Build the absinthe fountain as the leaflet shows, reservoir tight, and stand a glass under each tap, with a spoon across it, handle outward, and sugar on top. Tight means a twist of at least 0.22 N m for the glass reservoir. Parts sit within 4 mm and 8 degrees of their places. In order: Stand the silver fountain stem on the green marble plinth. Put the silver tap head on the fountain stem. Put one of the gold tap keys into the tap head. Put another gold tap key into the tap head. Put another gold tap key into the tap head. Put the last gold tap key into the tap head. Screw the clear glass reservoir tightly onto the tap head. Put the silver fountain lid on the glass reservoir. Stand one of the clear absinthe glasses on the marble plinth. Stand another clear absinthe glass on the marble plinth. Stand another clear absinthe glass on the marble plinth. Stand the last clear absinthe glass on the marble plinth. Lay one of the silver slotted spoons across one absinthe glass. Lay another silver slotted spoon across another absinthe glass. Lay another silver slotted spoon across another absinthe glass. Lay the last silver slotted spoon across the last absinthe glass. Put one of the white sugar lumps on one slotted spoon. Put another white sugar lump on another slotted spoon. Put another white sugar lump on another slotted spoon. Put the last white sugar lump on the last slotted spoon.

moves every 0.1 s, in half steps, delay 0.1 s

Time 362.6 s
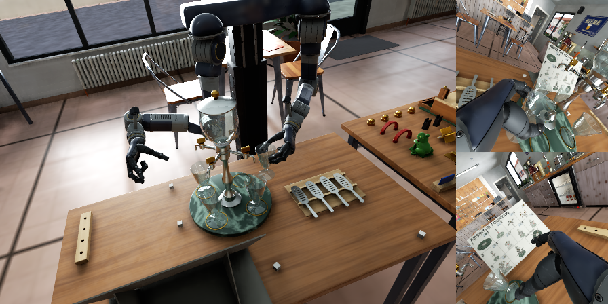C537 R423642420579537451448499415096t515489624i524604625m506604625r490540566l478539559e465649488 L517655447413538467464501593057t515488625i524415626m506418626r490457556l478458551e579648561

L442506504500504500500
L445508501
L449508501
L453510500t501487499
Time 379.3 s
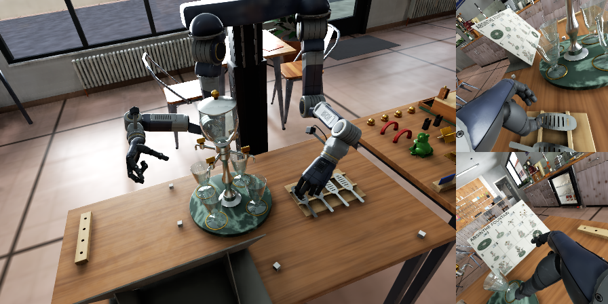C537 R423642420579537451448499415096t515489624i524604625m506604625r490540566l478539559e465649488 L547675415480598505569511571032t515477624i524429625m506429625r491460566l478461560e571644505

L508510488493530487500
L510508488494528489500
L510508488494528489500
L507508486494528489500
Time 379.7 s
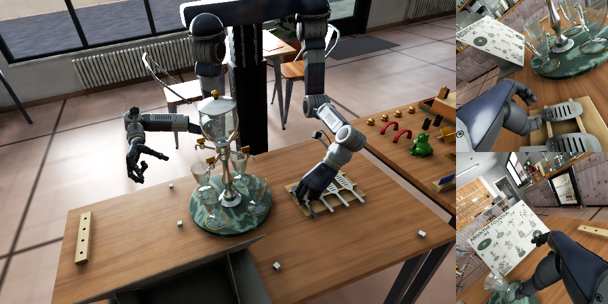C537 R423642420579537451448499415096t515489624i524604625m506604625r490540566l478539559e465649488 L549678412490599504584507554032t515477624i524429625m506429625r491460566l478461560e573639498

L508508488494528489500
L506508491496526489500
L505504493496518493500
L503502495497512497500
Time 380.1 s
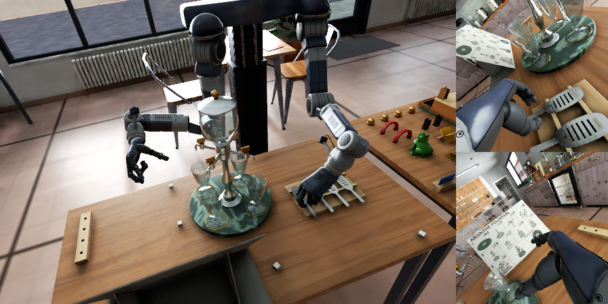C537 R423642420579537451448499415096t515489624i524604625m506604625r490540566l478539559e465649488 L551680409498600501593501536032t515477624i524429625m506429625r491460566l478461560e574635491

hold
hold
hold
L500502502
L500504502
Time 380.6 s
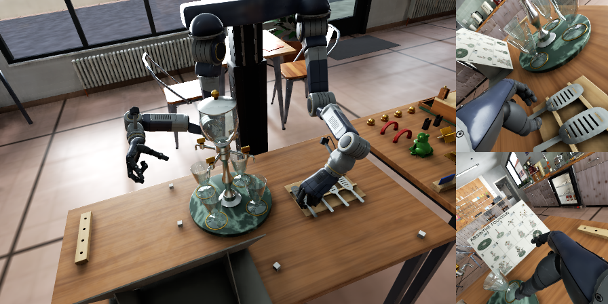C537 R423642420579537451448499415096t515489624i524604625m506604625r490540566l478539559e465649488 L551680408499600500595501532032t515477624i524429625m506429625r491460566l478461560e575633489

L500510500
L500518500500500498500
L500520502
L498518502
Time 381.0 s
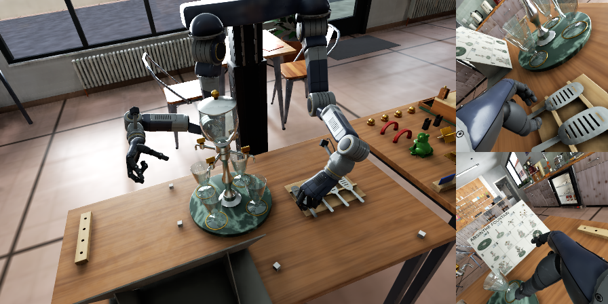C537 R423642420579537451448499415096t515489624i524604625m506604625r490540566l478539559e465649488 L551683408500600500595500532032t515477624i524429625m506429625r491460566l478461560e575633489

L498512502
L500508502
hold
hold
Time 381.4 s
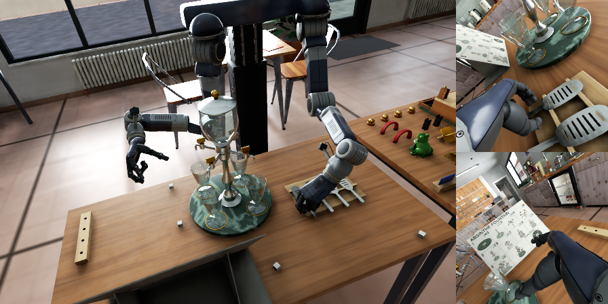C537 R423642420579537451448499415096t515489624i524604625m506604625r490540566l478539559e465649488 L551686408500600500595500532032t515477624i524429625m506429625r491460566l478461560e575633489

L500498502
hold
Lt500495500i500503500m500504500
Li500504500
Lt500495500i500504500m500505500
Lt500495500i500504500m500505500
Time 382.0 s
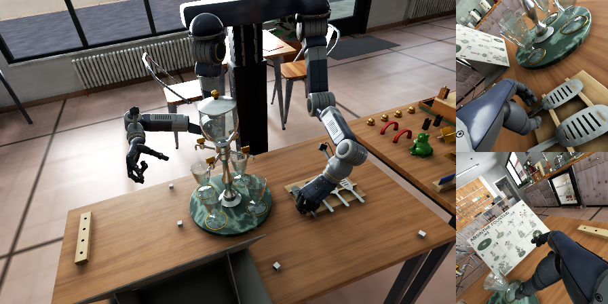C537 R423642420579537451448499415096t515489624i524604625m506604625r490540566l478539559e465649488 L550686408500600500595500532027t515473624i524432625m506432625r491460566l478461560e575633489

Lt500496500i500504500m500505500
Lt500496500i500504500m500505500
Lt500496500i500504500m500505500
Lt500496500i500504500m500505500
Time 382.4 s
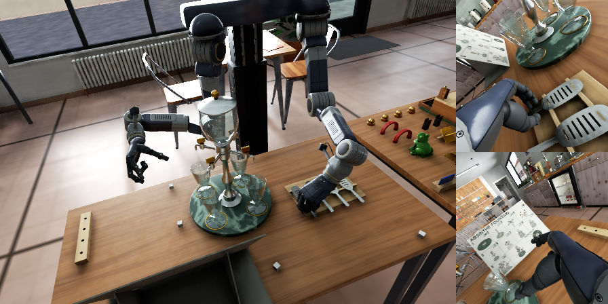C537 R423642420579537451448499415096t515489624i524604625m506604625r490540566l478539559e465649488 L550686408500600500595500532016t515468624i524436625m506438625r491460566l478461560e575633489

Lt500496500i500504500m500505500
Lt500495500i500505500m500505500
Lt499500500i500505500m500501500
Li500505500m500499500
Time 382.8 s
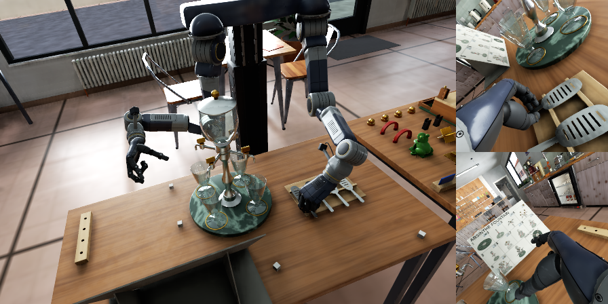C537 R423642420579537451448499415096t515489624i524604625m506604625r490540566l478539559e465649488 L550686408500600500595500532008t515465625i524441625m506443626r491460566l478461560e575633489

Lt500495498i499501499m500503498
Lt501487497i499502499m500506498r499500498l501500498
Lt502483494i499503498m500508497r499500497
Lt502484495i499506498l501500497
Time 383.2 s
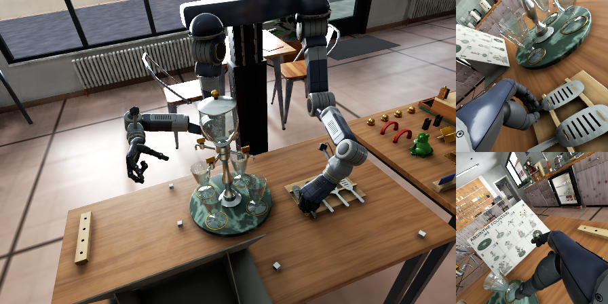C537 R423642420579537451448499415096t515489624i524604625m506604625r490540566l478539559e465649488 L550686408500600500595500532006t515464625i523443625m506443625r490460566l479461560e575633489

Li499507497m499509496r500500497l501500497
Lr500500497
Ll500500498
Lr500500497l500500498
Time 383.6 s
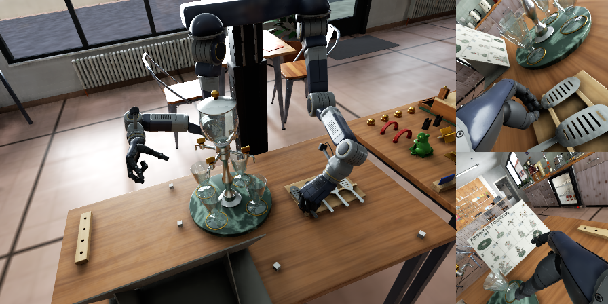C537 R423642420579537451448499415096t515489624i524604625m506604625r490540566l478539559e465649488 L550686408500600500595500532005t515463624i524443625m507443626r490460562l479461556e575633489

L502496502
L502490502r500499497l500499498
L500482502
L500476502t500493498i499502500m500503499r500499498l500499498
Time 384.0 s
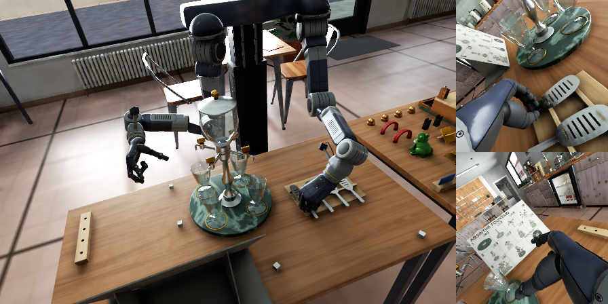C537 R423642420579537451448499415096t515489624i524604625m506604625r490540566l478539559e465649488 L551685408500600500595500532000t516456623i523446624m506448624r490460559l479460554e575633489

L500472502t500493497i499503499m500503499r500499498l500499498
L500468502t499503502i500499502m500500502r500501508l501501507
L501468504t499501502i501502501m500501501r500501509
L501472504m500501501
